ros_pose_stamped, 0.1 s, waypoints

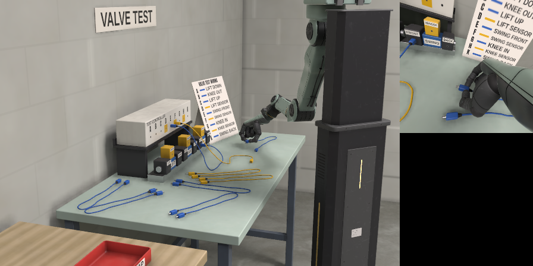R 691 -5 31, -12 29 -95, 92 38 0, 1, tips 23 42 128, 25 69 131, 8 54 75, -13 51 67. Base. Camera -1643 1250 748, 89 -38 -24, -39 -92 -1
pose: {position: {x: 0.6911, y: -0.0050, z: 0.0312}, orientation: {x: -0.549, y: -0.821, z: -0.086, w: 0.131}}
gripper: {position: 0.0009}
thumb: {thumb_x: 0.0229, thumb_y: 0.0418, thumb_z: 0.1285}
index: {index_x: 0.0253, index_y: 0.0693, index_z: 0.1315}
middle: {middle_x: 0.0081, middle_y: 0.0542, middle_z: 0.0751}
ring: {ring_x: -0.0134, ring_y: 0.0515, ring_z: 0.0669}
base: {forward: 0.0000, left: 0.0000, turn_left: 0.000}

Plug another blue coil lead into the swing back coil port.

pose: {position: {x: 0.7015, y: 0.0400, z: 0.0389}, orientation: {x: -0.704, y: -0.692, z: -0.113, w: 0.112}}
gripper: {position: 0.0000}
thumb: {thumb_x: 0.0248, thumb_y: 0.0608, thumb_z: 0.1185}
index: {index_x: 0.0279, index_y: 0.0504, index_z: 0.1194}
middle: {middle_x: 0.0081, middle_y: 0.0542, middle_z: 0.0759}
ring: {ring_x: -0.0134, ring_y: 0.0512, ring_z: 0.0663}
base: {forward: -0.0001, left: 0.0000, turn_left: -0.001}
